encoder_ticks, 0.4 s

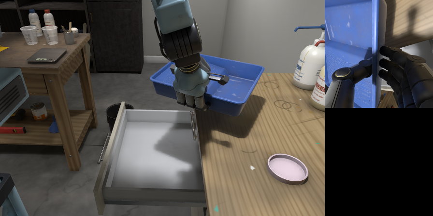R joints 75 36 1 125 103 22 36, 335 -574 1027, 47 -27 -84, -73 41 -55, 0, tips 0 -14 175, 30 10 178, 0 10 178, -30 10 178. Torso joints 660. Camera -374 -472 1443, 84 2 -54, 3 -100 1
2902,2455,2063,3470,3225,2303,2453,0,0,-14,175,30,10,178,0,10,178,-30,10,178,660

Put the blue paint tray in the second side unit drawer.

2768,2415,1992,3578,3553,2324,2303,0,0,4,167,30,0,174,0,0,174,-30,0,174,660
